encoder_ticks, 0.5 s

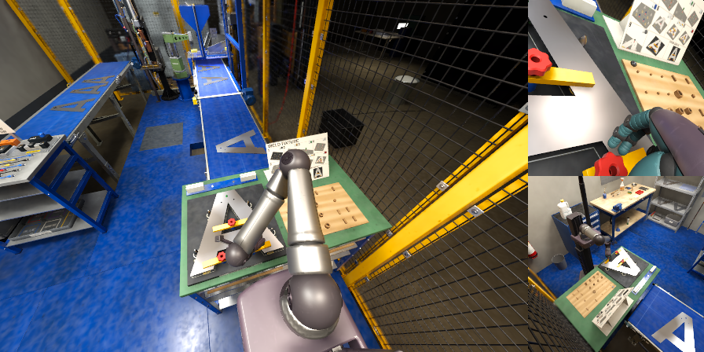R joints 15 75 51 134 62 -88 -13, 345 87 90, 0 0 -100, 73 -68 0, 47, tips 15 16 124, 24 78 126, 6 78 126, -10 40 66, -22 40 59. Torso joints 859. Base. Camera 19 131 895, 66 -20 -72, -29 -96 0
2217,2904,2626,3572,2752,1049,1900,47,15,16,124,24,78,126,6,78,126,-10,40,66,-22,40,59,859,0,0,2048

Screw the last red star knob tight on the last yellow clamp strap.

2379,2732,2389,3664,2024,1539,1513,48,15,16,124,24,78,126,6,78,126,-10,41,65,-22,40,59,859,0,0,2048
